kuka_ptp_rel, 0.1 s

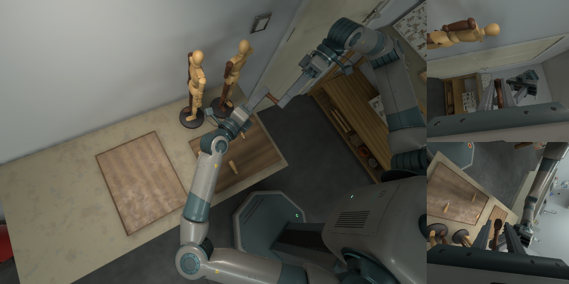R joints 96 48 -69 109 -58 70 -120, 545 -90 435, 1 72 -69, -8 69 72, 37. L joints 68 33 -59 102 -47 33 34, 616 -74 434, 2 -100 4, -4 4 100, 18. Torso joints 744. Base. Camera 530 405 1028, 14 -35 -93, -73 -66 14

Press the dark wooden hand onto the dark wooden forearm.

R: PTP_REL {A1 0.07, A2 0.09, A3 0.07, A4 -0.06, A5 0.14, A6 0.15, A7 -0.07}
L: PTP_REL {A1 -0.07, A2 0.02, A3 0.01, A4 0.03, A5 0.00, A6 0.00, A7 -0.05}
L: GRIP(0.0)
